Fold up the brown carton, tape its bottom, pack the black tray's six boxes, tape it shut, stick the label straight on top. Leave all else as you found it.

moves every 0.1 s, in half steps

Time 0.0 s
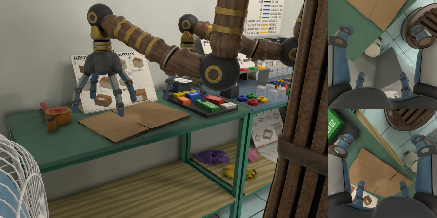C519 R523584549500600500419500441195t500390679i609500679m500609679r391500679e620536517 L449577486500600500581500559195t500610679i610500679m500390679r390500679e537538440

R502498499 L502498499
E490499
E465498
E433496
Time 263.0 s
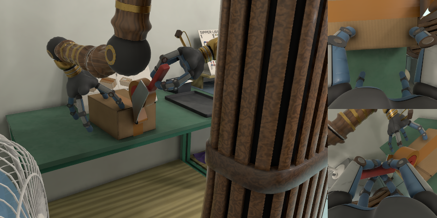C519 R492557497412542477531586541017t500481677i512499673m481518673r473503676e631508445 L434596519536590525593469479190t500605679i605501679m500395679r395500679e478525424

R489484517 Lt500494503
R498494506502498501500
hold
hold
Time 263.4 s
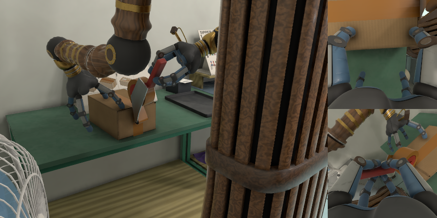C519 R491555499414544475533586538017t500481676i511498672m481518673r473503676e628510448 L434596519536590525593469479190t500605680i605500679m500395679r395500679e478525424

R502492494499502502500 Lt500494501
R506484489494504498500
R513472484487506494500 Li491500502
R516462480481510492500
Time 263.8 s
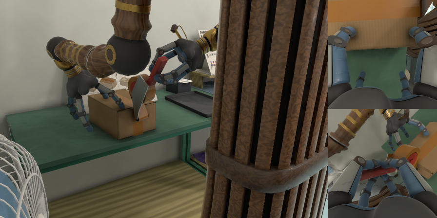C519 R492551497415545475538587531017t500482676i512497673m483518673r474505676e629509445 L434596519536590525593469479190t500605679i605500679m500395679r395500679e478525424

R518456481479510488500i481504486m516477486r531495483
R514450489477510487500 L507510495
R507442513482508491500 L507496495i491500503
R500436541488504496500t500517489m514476486r530493483 L505478497495504509500
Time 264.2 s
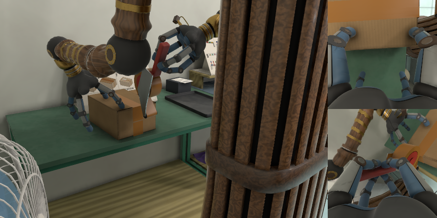C519 R495541496417549474548587512017t500482676i512497673m484519673r474505676e628508442 L434596519536590525593469479188t500603680i603500679m500395679r395500679e478525424

R494434567497502497500 L501448508496502512500
R491438585504500498500 L498424522496500515500t500502499i501500500
R493464595514498499500 L498414537493498518500t500505498i506500498
R498496598525496495500i480506486m513476485r530492483 L498416550492498519500i508500497
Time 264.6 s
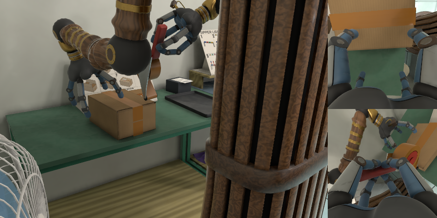C519 R493529514418552475550585514017t500482676i512497673m484519674r474506676e616517454 L433582523526594522596478481186t500601680i599500681m500395679r395500679e478524426

R501524601535494492500 L498416557492496522500t500503499i506500498
R502542602540496491500 L498418557491496524500
R505550602542496490500 L496420556491496524500
R506550600543496488500 L498420557494496523500
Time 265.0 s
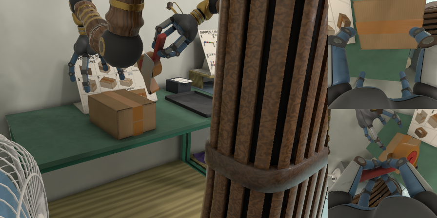C519 R493538538424563488555574538017t500482676i512497673m484519674r474505677e608522466 L431564536508598516599494485189t500604679i604500679m500395679r395500679e472522436

R506552600543496488500 L498424553495496522500
R506552600544496487500 L498432547495496519500
R506550597544496487500 L498450534496496515500
R509548587544494487500t501517489i480507485m512475484r530491482 L500468523497498510500
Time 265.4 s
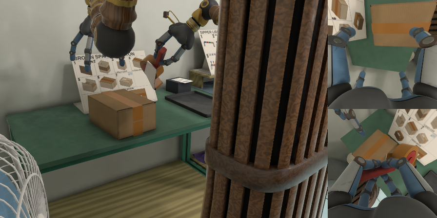C519 R494551561430572505559553560017t500482676i512497673m484519674r474505676e602524474 L430549547493599512599508488190t500604679i604500679m500395679r395500679e466517446

R517544562547490484500 L501484508
R521538535548486479500 L501494498
R527532509546484475500
R531530494545480472500t501516490r530490483
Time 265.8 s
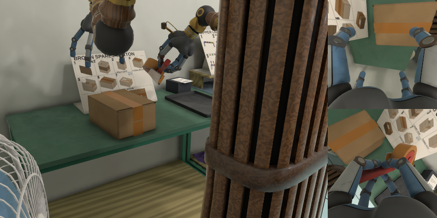C519 R499561572441577522557521579017t500482676i512497673m484519674r474505676e603524474 L430547549491599511599510488190t500604679i604500679m500395679r395500679e465517448

R533530488547478471500e537490489
R533528488545480470500e540488489
R533528488545480470500t501516490i479508485m511476485r530489483e540486486
R533530488545478472500
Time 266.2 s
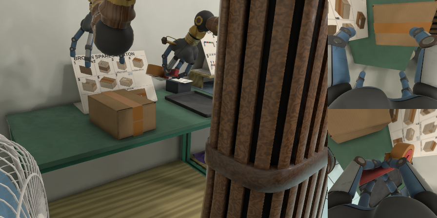C519 R506567571453580537545486588017t500482676i512497673m484518674r474505676e613522470 L430547549491599511599510488190t500604679i604500679m500395679r395500679e465517448

R531530487544478474500
R528526487540480476500t501516490i478508484m510476485
R522520489531486481500t501515491r531489482
R515512491520492488500t501515491i478509483r531489481
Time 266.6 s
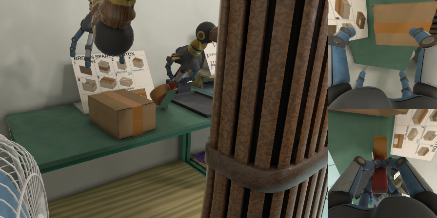C519 R513574570462575555523450584014t500483675i512495673m484517673r474506677e621518466 L430547548491599511599510488190t500604679i604500679m500395679r395500679e465517448

R507506495t501515491i478512483m509478486r531488481
R504500498503500500500t502515491i478513483r531487481
R503498497t502515491
Rt502514491i478513483
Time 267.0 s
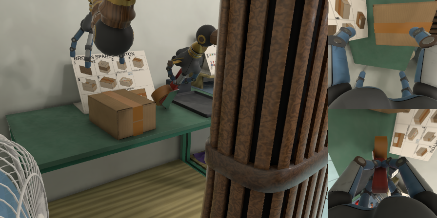C519 R514575569463573557521447582014t500483675i512495673m484517673r474506677e622518465 L430547549491599511599510488190t500604679i604500679m500395679r395500679e465517448

Rt502514491i478514483m509478486r531486481
R501498496500500500500t502514491
Rt502514492m508478486 L501498496
Rt502514492i478514483r532485480
R501496498500500500500t502514492i478515483
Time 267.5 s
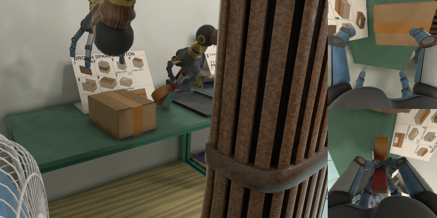C519 R514575569464574557520447582014t500483676i512496673m483517673r474505677e622518465 L430547548491599511599510488190t500604679i604500679m500395679r395500679e465517448

Rt502514492m508479486 L500498497
Rt502514492r532485480
Rt502514492
R500502497t502513492r532484480 L501502496
R500512497t502513492i478515483e498516509 L501512496e494512501
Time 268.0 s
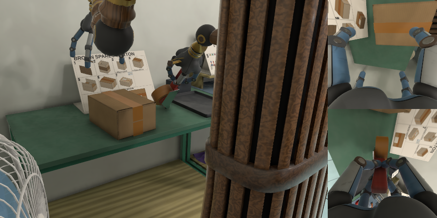C519 R514575569464574557520447582014t500483676i512496673m483517673r473505677e622518465 L430548548491599511599510488190t500604679i604500679m500395679r395500679e465517448

R501526498t502513492e500532510 L501528498e493528502
R501540498t502513492i478516483m508479487e498542506 L501542498e496538502
R501552498t502513492r533484479e495544503 L498550499e500540500
R503552497t502514492m509480488e495544503 L500548497e500542500
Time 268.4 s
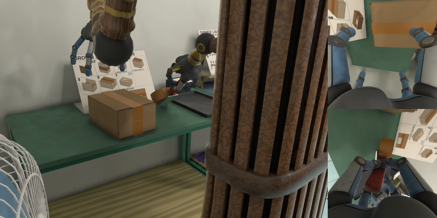C519 R514584569464574557520446582013t500483676i511497672m482515672r473504678e622526466 L430557548491599511599510488190t500604679i604500679m500395679r395500679e465525448

R501542498t502513492i480515484m510482489e495544503 L501542498e499540502
R500538497t502513492m512483491e495544503 L501538498e499540502
R500542497496498499500t502514491i481513485m512484491r534487478e493544505 L501538496e499540502
R501542498t502514491i481513486m513484491e492544507 L501538496e499540502
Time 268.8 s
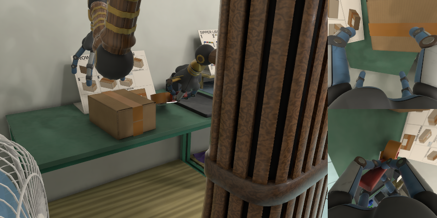C519 R514594569464574557520446582012t500483676i510498671m479514671r472503678e622535466 L430566548491599511599510488190t500604679i604500679m500395679r395500679e465534447

R500538500t502514491i482513487e495544506 L501538498e497538503
R501532498t502514491m514484491r535487477e496542505 L500532500e496538505
R501520498t502514491m515484491e496538505 L500520497e495532506
Rt502514491r536487476e496520505
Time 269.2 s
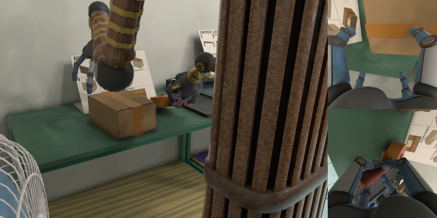C519 R514601569463574557519446582012t500483676i510498671m479514671r472503678e622544466 L430574548491599511599510488190t500604679i604500679m500395679r395500679e465543448

Rt502514491m515484492
Rt502514491i483513488
Rt502514491
R500500497t502514491m516484492
R500502497t502514491m516485492
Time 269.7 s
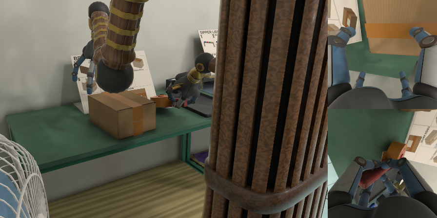C519 R514601569464574557519446582012t500483676i510498671m479515671r472503678e622544466 L430573548491599511599510488190t500604679i604500679m500395679r395500679e465543448

R501508498t502514491r537487475
R503516500497498503500t502514491
R506530502498496506500t502514491i483513489m517485493
R506538502499494507500t502514491
